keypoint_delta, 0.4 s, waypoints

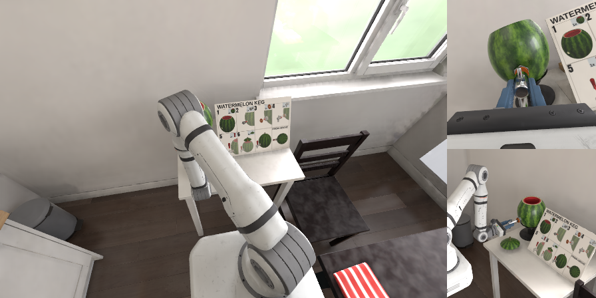R -127 671 565, -17 1 99, 96 24 17, 25. Base. Head -10 50. Camera 837, 0 77 64, 100 0 0

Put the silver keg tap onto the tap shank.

R500499502523506505476494497
